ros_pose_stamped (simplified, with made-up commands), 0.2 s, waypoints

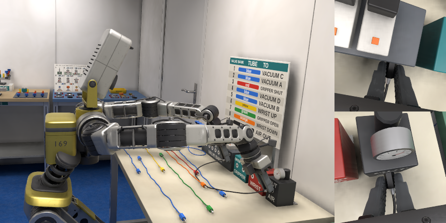R 608 -415 58, 46 -21 -86, 3 -97 25, 15. L 611 -101 56, 38 -15 -91, -1 -99 16, 15. Base. Camera -87 -1348 521, 31 93 -19, 95 -31 6
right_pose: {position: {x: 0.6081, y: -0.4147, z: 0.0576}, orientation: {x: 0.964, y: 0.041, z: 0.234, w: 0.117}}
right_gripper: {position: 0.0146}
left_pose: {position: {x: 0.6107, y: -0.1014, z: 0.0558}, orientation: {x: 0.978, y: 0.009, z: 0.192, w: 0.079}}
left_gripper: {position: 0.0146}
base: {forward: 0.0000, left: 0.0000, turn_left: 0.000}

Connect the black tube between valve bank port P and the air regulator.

right_pose: {position: {x: 0.6072, y: -0.4142, z: 0.0578}, orientation: {x: 0.964, y: 0.041, z: 0.234, w: 0.117}}
right_gripper: {position: 0.0206}
left_pose: {position: {x: 0.6092, y: -0.1016, z: 0.0570}, orientation: {x: 0.979, y: 0.010, z: 0.188, w: 0.077}}
left_gripper: {position: 0.0205}
